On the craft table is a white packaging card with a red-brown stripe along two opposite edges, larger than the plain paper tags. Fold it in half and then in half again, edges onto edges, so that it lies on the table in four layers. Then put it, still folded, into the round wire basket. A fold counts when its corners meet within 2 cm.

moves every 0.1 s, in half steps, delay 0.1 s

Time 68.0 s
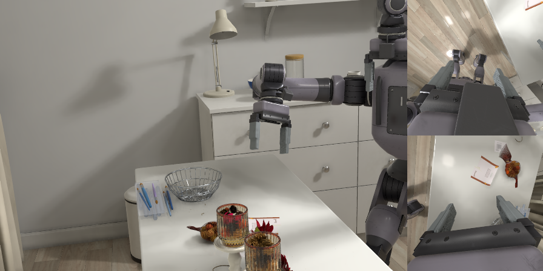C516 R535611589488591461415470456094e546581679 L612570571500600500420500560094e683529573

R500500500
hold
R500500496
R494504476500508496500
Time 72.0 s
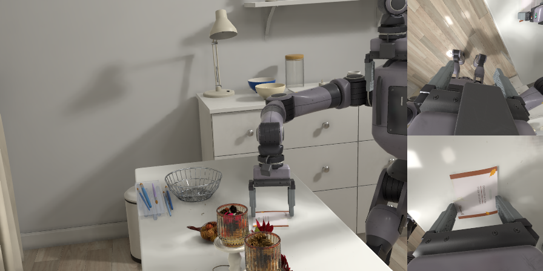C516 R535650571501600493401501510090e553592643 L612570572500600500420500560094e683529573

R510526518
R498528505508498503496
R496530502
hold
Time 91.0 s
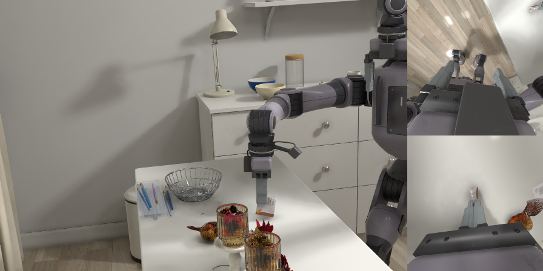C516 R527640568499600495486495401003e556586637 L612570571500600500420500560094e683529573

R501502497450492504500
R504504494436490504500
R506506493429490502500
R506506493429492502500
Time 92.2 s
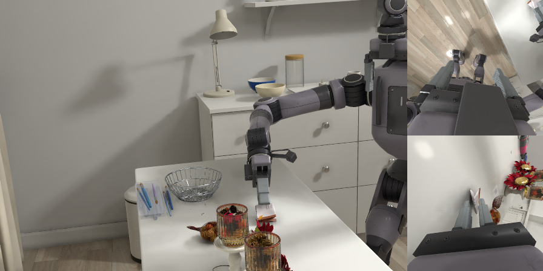C516 R527642568496568427496427432020e547600676 L612570571500600500420500560094e683529573

R499502527550500500500
R497514528560502498500
R497520523566502497500
R496524521567502499500
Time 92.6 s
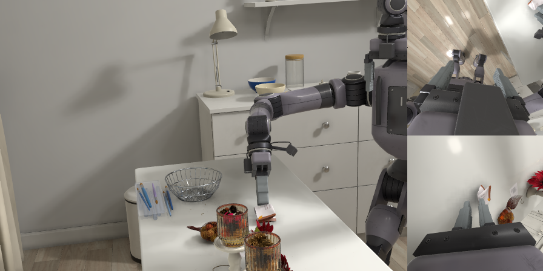C516 R527643573498589454495454411020e547595669 L612570571500600500420500560094e683529573

R498526516563500499500
R499528513555500500500
R499528507538502501500
R499528503520502500500
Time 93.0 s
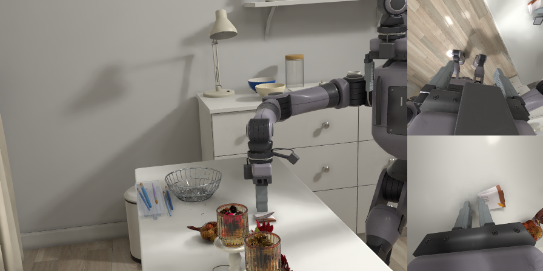C516 R528649576500600497495497400020e552591645 L612570571500600500420500560094e683529573

R497528503509500500500
R497532503
R497522503
R497510503
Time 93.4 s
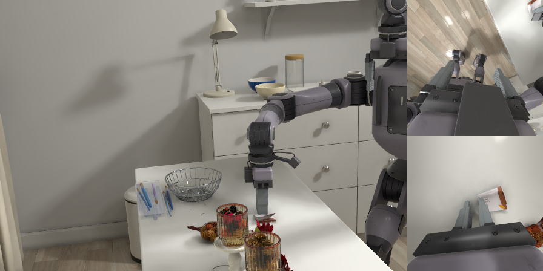C516 R528649576500600499495499400020e553591642 L613570572500600499420500560094e683529573

R497502503
R497496503
R499490503
R500484500
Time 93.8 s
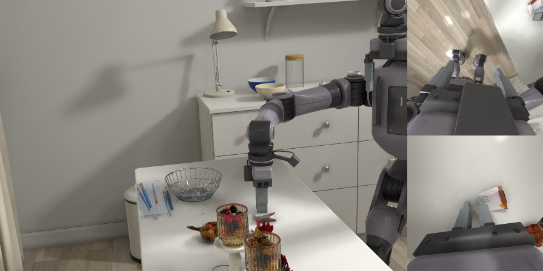C516 R528648576500600500495500400020e553590642 L612570571500600500420500560094e683529573

R499468498
R498456496500506500500
R498456490498530501500
R500464485498558501511
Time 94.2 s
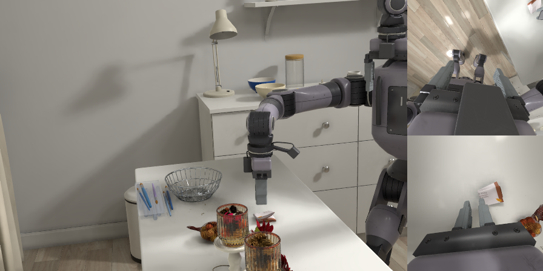C516 R527640575500600500486500401020e554587641 L612570571500600500420500560094e683529573

R501474482498580501500
R501482482497592499516
R499486483497598499500
R497490484497600499500
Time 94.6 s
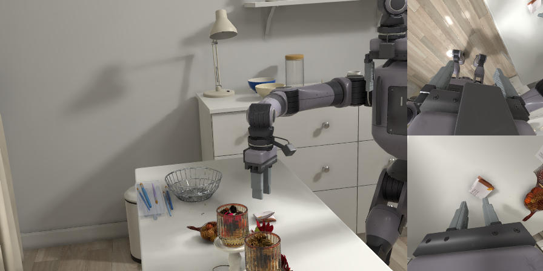C516 R527636572500600500436500423036e556585638 L612570571500600500420500560094e683529573

R498494486498598501500
R500498489498596501500
R499500494498582501500
R500500496498564501500
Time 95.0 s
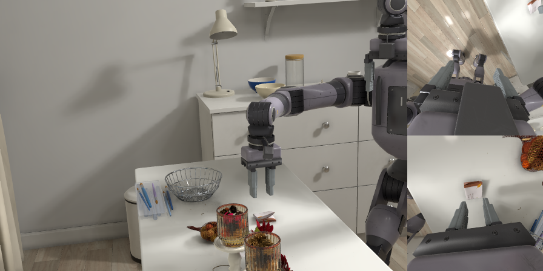C516 R527635569500600501401500489036e559584633 L612570571500600500420500560094e683529573

R499502498498536501500
hold
R498502501500502500500
R500502500
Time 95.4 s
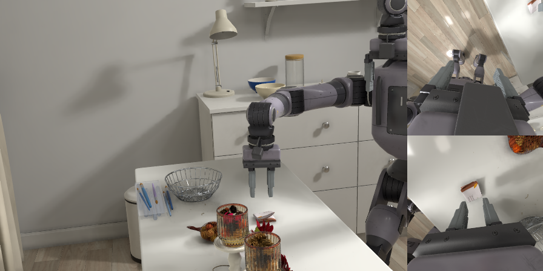C516 R527635569500600500400500505036e559584633 L612570571500600500420500560094e683529573

hold
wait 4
R500498500
hold
hold
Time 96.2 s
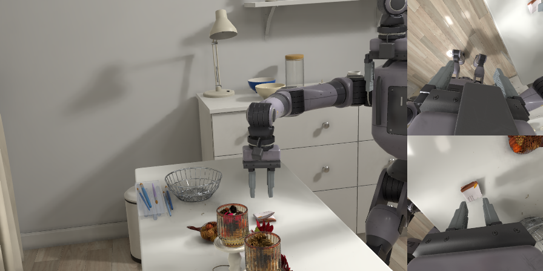C516 R527635569500600500400500505036e559584633 L612570571500600500420500560094e683529573

hold
R505506491500494500494
R508512483500488500500
R510520478500482500500
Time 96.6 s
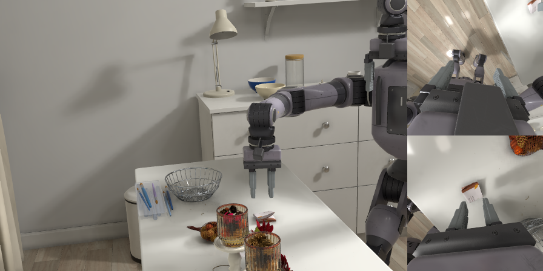C516 R528636567500600500400500501036e560585631 L612570571500600500420500560094e683529573

R509526476500478500500
R506530480500474500500
R505532487500474500500
R502534495500484500500
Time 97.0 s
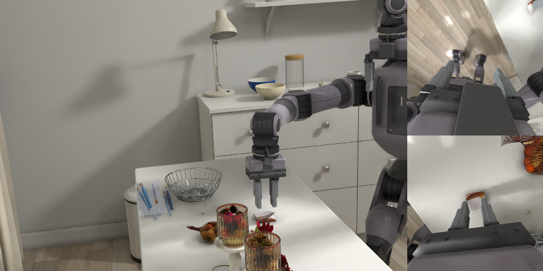C516 R529642563500600500401500486030e563586627 L612570571500600500420500560094e683529573

R499536498
R499536498
R500536500
R500532500
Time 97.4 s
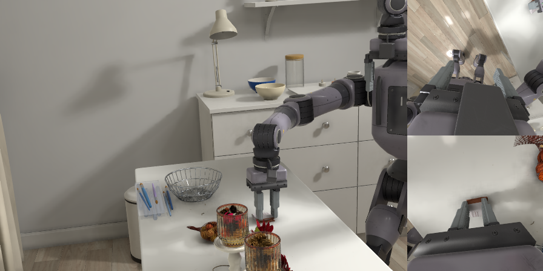C516 R529649563500600500402500481030e564591626 L612570571500600500420500560094e683529573

R500530500
R500514500
R500500500
R500490500
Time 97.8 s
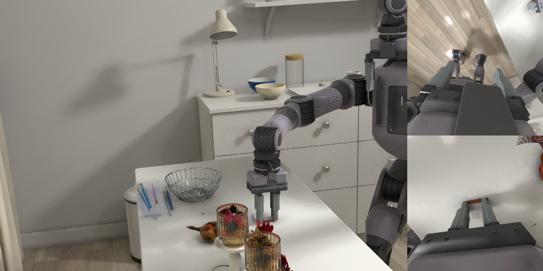C516 R529650563500600500402500481030e565591625 L612570571500600500420500560094e683529573

R500480500500500500500
R498470501
R498464501500500500523
R500462509
